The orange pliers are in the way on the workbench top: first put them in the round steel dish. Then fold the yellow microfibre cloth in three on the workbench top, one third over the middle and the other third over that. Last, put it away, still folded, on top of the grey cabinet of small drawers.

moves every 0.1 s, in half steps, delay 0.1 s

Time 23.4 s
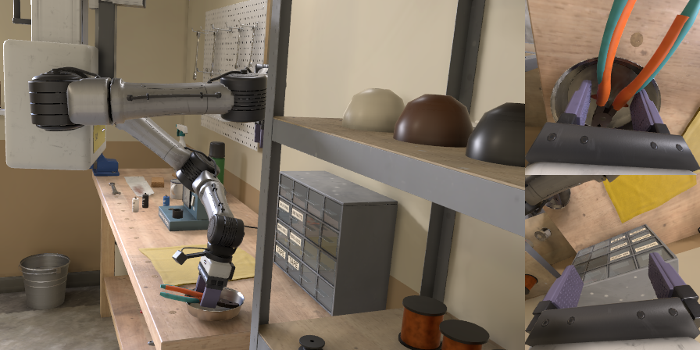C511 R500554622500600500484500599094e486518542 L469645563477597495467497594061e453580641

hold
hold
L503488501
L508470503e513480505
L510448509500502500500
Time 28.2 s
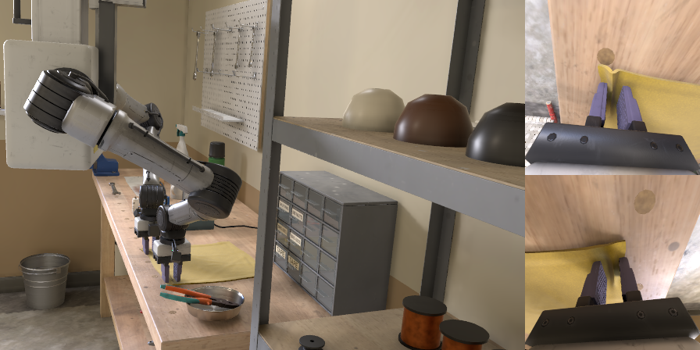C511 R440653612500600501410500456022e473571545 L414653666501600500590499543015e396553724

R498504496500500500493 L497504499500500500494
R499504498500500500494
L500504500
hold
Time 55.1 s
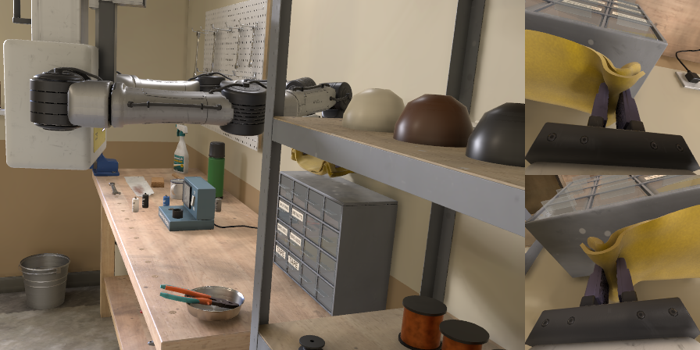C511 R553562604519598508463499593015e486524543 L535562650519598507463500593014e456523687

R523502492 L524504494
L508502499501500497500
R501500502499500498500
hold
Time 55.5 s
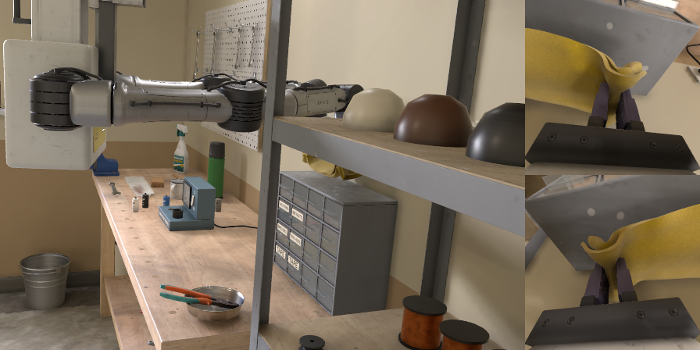C511 R559563602520598508464500593015e484523549 L542562648520598508463500593014e460523681

R500500500
hold
R500508500 L501506502500502500500
R502518499 L501518502
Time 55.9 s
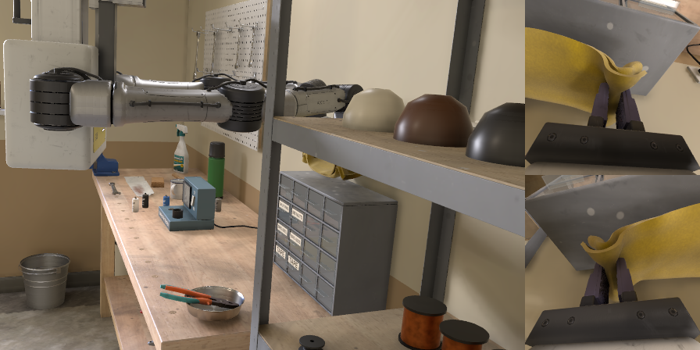C511 R559562602521597508463500593015e485523549 L541562647520598508463500593014e459524681

R502530499 L501532502
R502540499502502499500 L502542504
R502542499 L502542504502502499500
R502536499 L499536503
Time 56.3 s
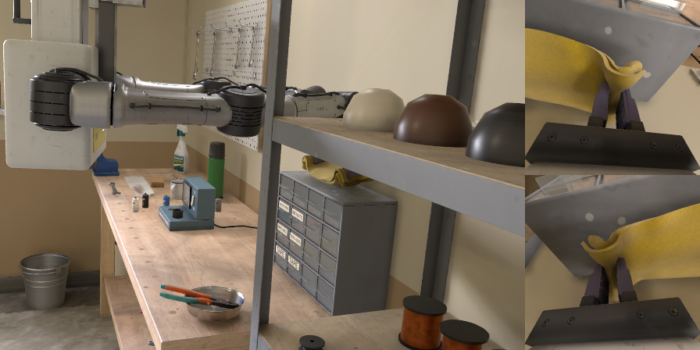C511 R560570602521597508464500593015e485528549 L542570648520598508464500593014e459528681

R502526499 L499526503
R501518497 L499518503
R500512496500500500540 L500510504500500500540
R503504492 L497504508
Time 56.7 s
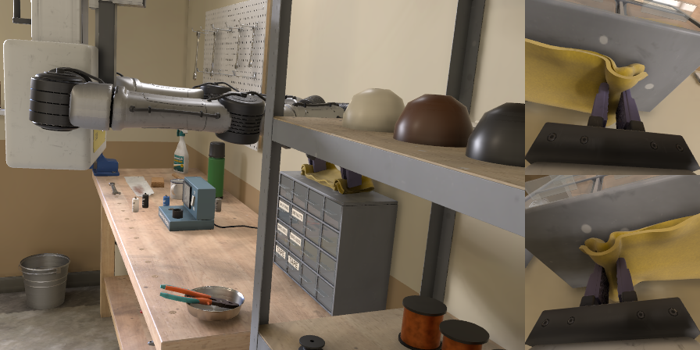C511 R560575602521597509464499593015e485530548 L542575648521597508464500593014e459530682

R505502487 L495502513
R507500482 L493500518
R507500482 L492500517
R508500483 L494500516
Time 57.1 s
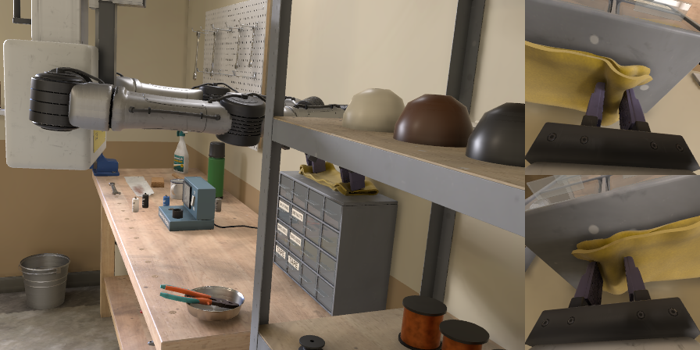C511 R561575599521597509464499593038e485531547 L541575651521597508464500593028e458530683

R505500487 L495500513
hold
hold
hold
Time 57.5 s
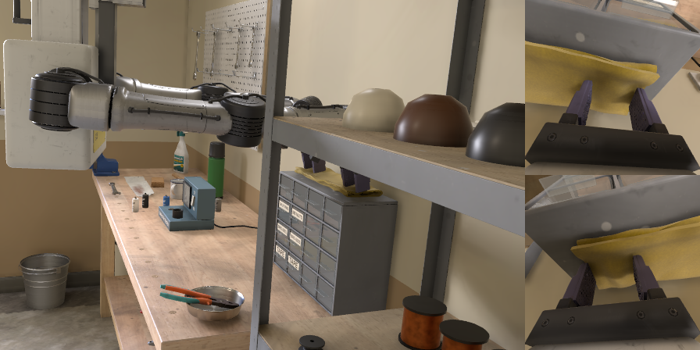C511 R562575596521597509464499593055e486531545 L540575653521597508464500593054e457531686

R500492500 L500492500
R499480498 L499480503
R501462497 L499462503
R500446496497500499500 L496446502500498500500e496468506
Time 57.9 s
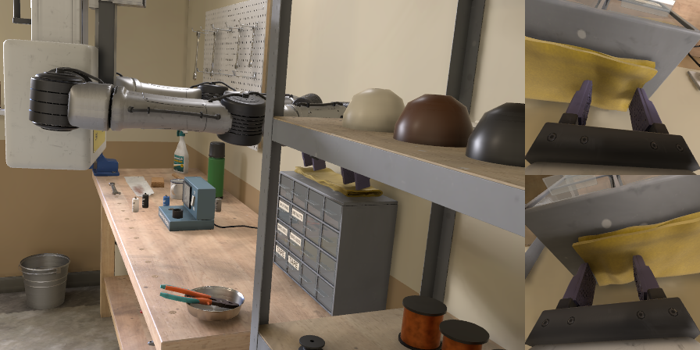C511 R562571596521597509464500593055e486529544 L539571654521597508464500593054e457529686

R495430493 L491432500e496460506
R489420490 L485422500e493458510
R484420489 L481420497
R483428492 L483426497
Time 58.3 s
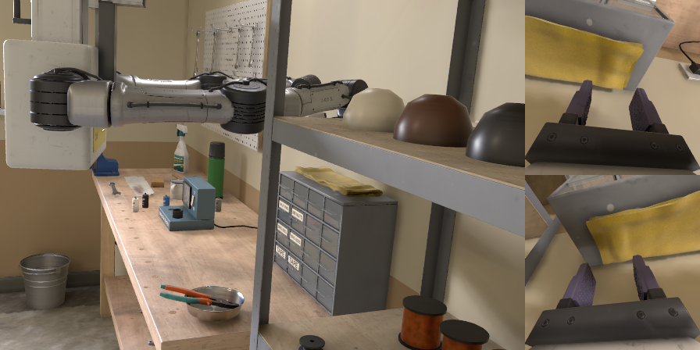C511 R560557595522597508464501593055e487523541 L537557654521597508463500593054e456522687

R486446493e500470480 L485444496
R491464495e500474489 L490464498
R496482495 L495484498
hold
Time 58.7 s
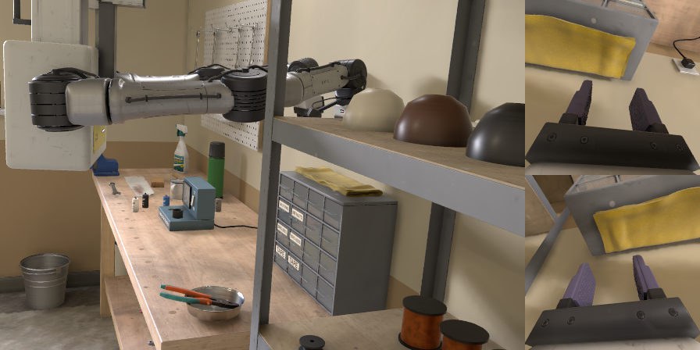C511 R558546593522597508464501593055e487516537 L534546653521597508463500593054e455516688

hold
hold
hold
hold
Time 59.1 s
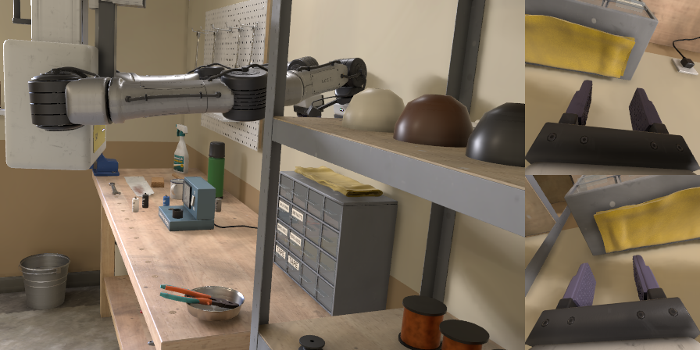C511 R558547593521597508464501593055e487516537 L534546653521597508463500593054e455516688

hold
hold
hold
hold
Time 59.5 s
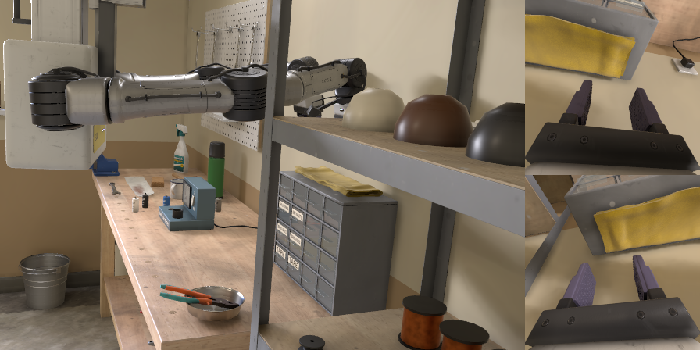C511 R558547593521597508464501593055e487516537 L534547653521597508463500593054e455516688

hold
hold
hold
hold
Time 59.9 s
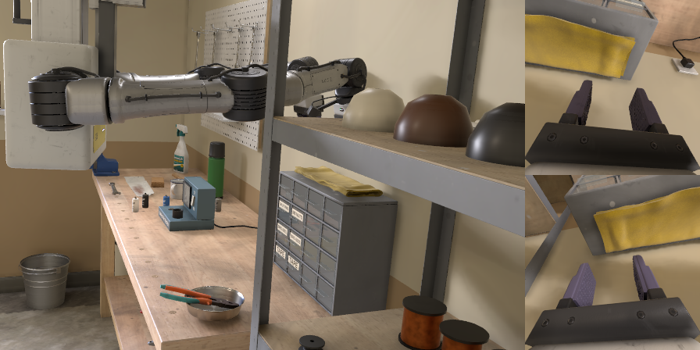C511 R558547593521597508464501593055e487516537 L534547653521597508463500593054e455516688

done
